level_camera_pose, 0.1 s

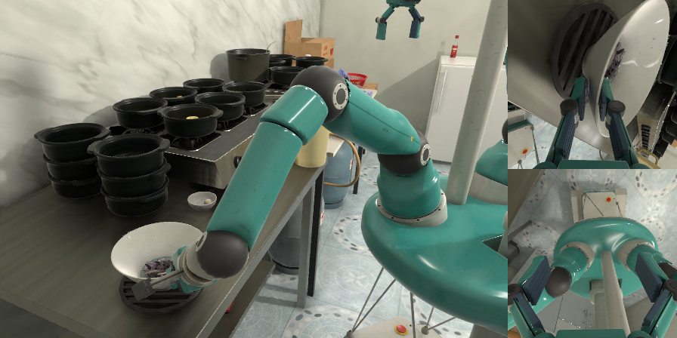R 381 102 1046, 0 100 0, 94 0 35, 96. L -149 483 559, -45 69 58, -38 -73 57, 14. Camera 566, 0 42 91, 100 0 0
R595526511500600500594500535096 L463621390455569558462427557014

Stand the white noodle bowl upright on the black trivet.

L463621390455568558462427557026
